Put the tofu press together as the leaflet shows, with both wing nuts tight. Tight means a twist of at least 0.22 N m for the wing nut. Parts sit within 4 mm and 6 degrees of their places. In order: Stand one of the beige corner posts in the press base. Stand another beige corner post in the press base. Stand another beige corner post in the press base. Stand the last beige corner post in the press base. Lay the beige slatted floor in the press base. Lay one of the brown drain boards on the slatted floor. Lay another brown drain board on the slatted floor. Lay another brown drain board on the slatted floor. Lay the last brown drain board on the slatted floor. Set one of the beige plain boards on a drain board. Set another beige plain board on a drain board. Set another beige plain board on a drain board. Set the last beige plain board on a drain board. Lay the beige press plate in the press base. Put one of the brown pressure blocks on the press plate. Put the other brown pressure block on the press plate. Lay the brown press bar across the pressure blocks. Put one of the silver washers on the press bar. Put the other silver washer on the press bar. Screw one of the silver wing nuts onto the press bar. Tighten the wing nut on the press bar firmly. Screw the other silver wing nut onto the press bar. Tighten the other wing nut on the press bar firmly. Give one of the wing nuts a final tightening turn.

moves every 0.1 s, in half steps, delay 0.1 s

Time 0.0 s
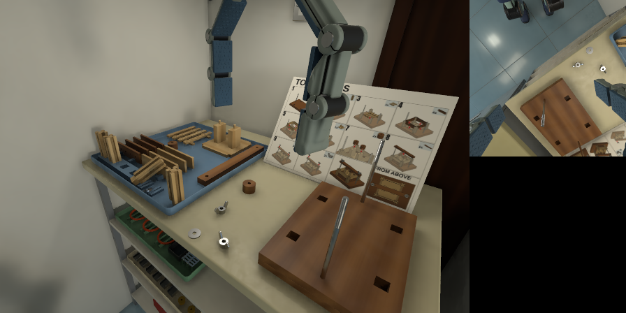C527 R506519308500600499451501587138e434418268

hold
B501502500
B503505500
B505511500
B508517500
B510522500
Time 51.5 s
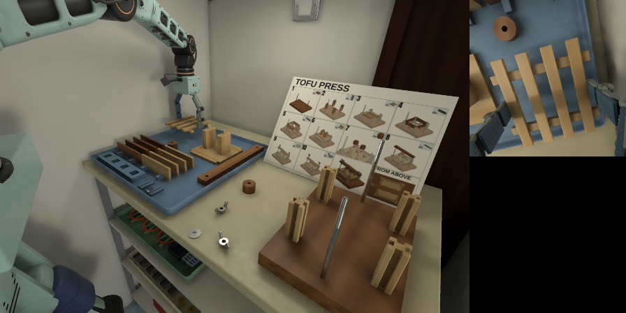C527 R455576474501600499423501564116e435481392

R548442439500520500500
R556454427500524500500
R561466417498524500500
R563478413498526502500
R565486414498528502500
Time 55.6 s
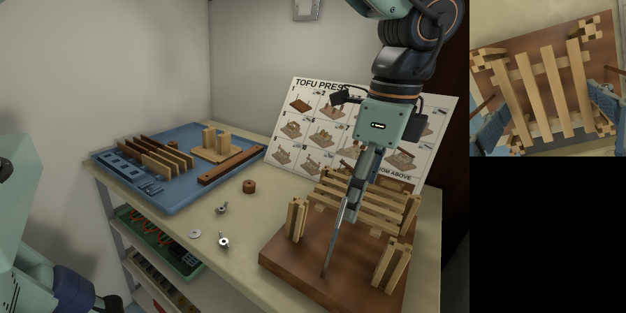C527 R559566337499600500564501577116e481455332

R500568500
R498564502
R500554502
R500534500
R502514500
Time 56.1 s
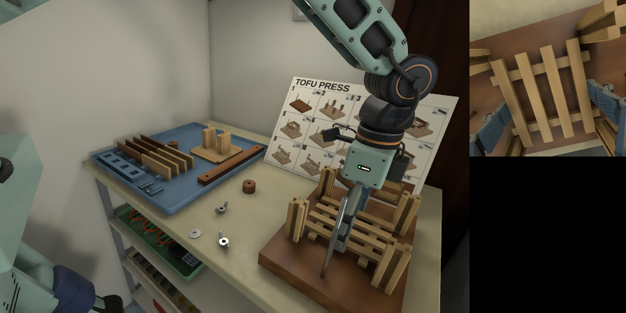C527 R559583337498600500564501577116e486463333

R500504500
hold
hold
R500504500500500500515
R500504500500500500514
hold
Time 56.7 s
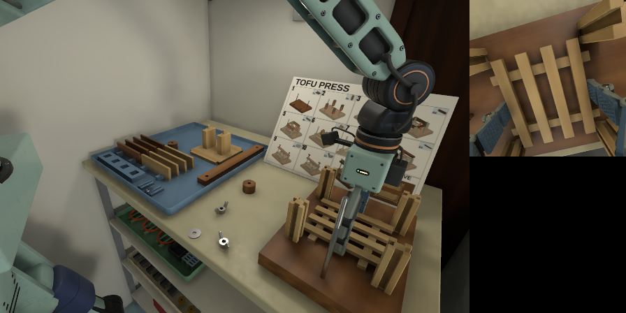C527 R559584337499600500564501577121e486464333

hold
hold
hold
R500470500
R498436502500500500460
R492412508500500500460
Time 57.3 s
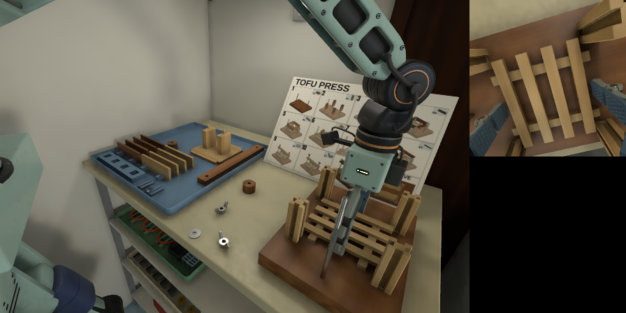C527 R559581337499600500564501577130e485463333

R479406517500500500460
R462410530500500500460
R444422541500500502460
R427444548500500502460
R415462553500500502460
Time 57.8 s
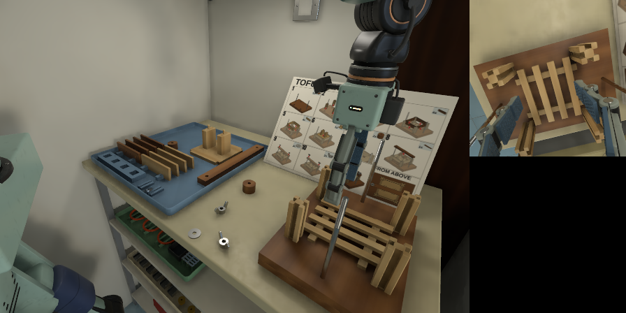C527 R551558344500600500564500577081e473447335

R407480557498500502460
R406494561498500502466
R408506563500500502500
R410510559
R410512559
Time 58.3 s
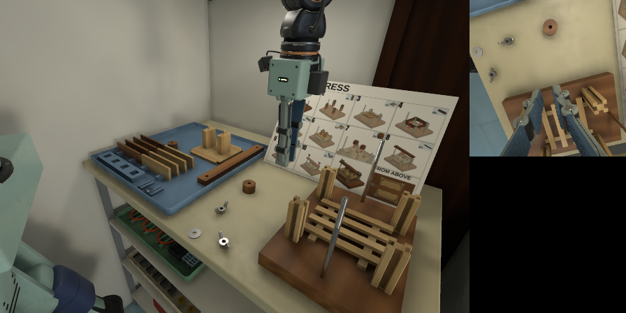C527 R526553359500600500564501577018e455434340

R410510559
R411508557
R413508555
R411512557
R410516559
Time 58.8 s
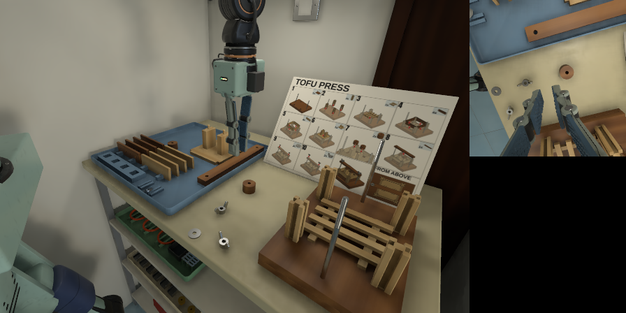C527 R502555375499600500564501577018e442429344

R410516559
R412514561
R412514563
R410514563
R410514563
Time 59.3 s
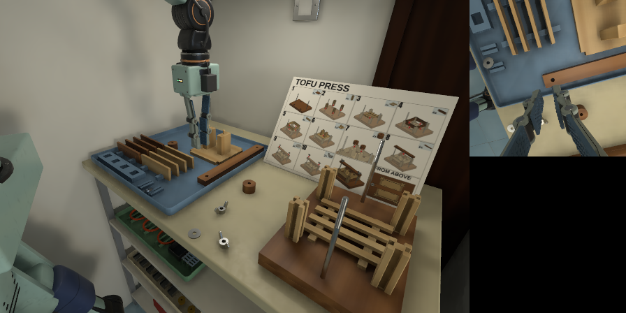C527 R477560392499600499564501577018e432428349

R410516563
R412514563
R412512561
R410514559
R410516559
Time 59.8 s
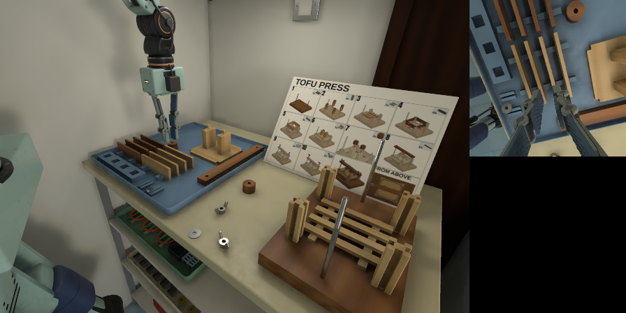C527 R452563409499600499564501577018e421430357

R413516557
R413518557
R413520557
R417522555
R436530540502498500500
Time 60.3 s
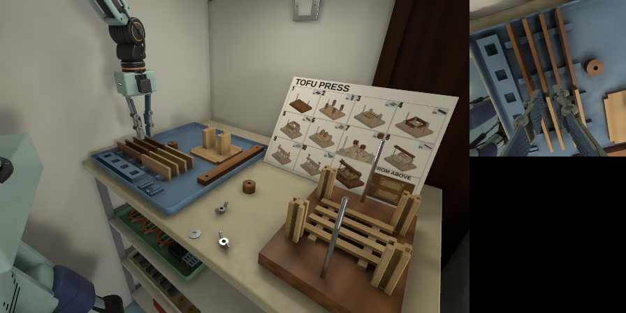C527 R427568426499600499564501577018e410436367

R456534526
R481524513
R496510506
R502504500
hold
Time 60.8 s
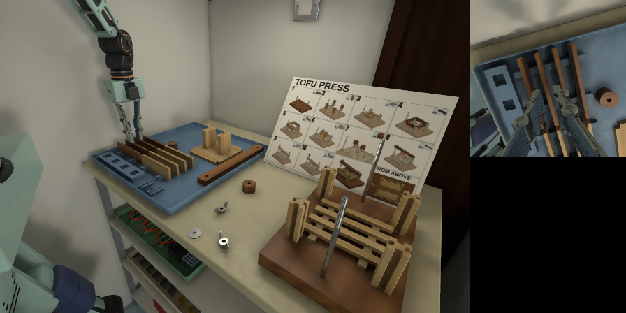C527 R417575432499600500563501577018e405442373

hold
hold
R500506498
R500514496498500500500
R500520498
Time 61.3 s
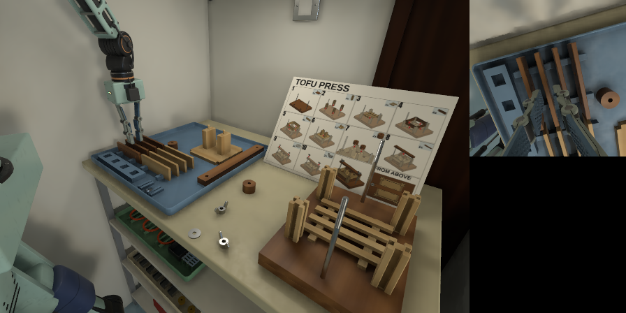C527 R417576432499600500563501577018e405442373

R500522500
R500520500
R500516500
hold
hold
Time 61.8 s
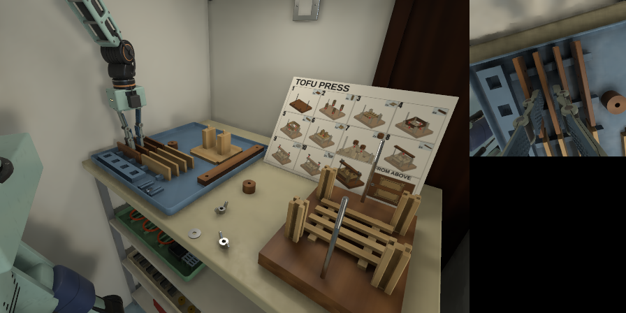C527 R417581432499600499563501577018e405445376

R500500500500500500481
hold
hold
hold
hold
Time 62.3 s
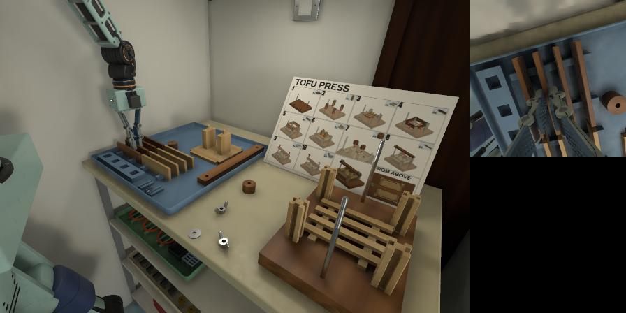C527 R417581432499600499563501577007e405445376

hold
R500496500
R500482500
R500464500
R500448500
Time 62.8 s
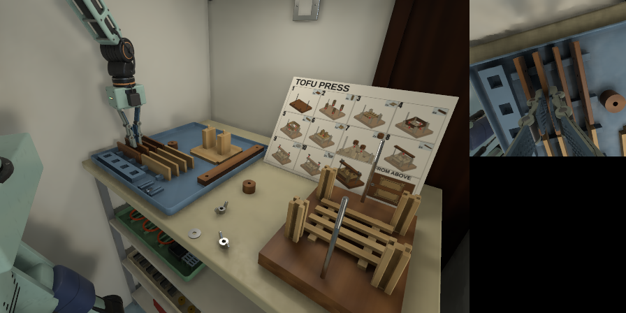C527 R417579432499600499563501577007e405444375

R500438500
R500458500
hold
hold
hold
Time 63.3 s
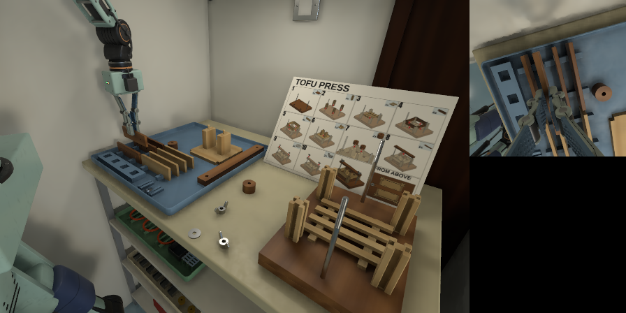C527 R417569432499600499563501577007e405439369

R513476489
R527456476
R551452457
R568462440
R576472432
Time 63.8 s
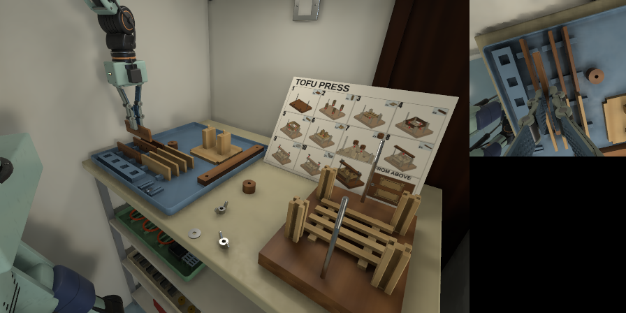C527 R425561425499600500563501577007e408433363

R576480432
R578488436
R580492438
R582492437
R582492435
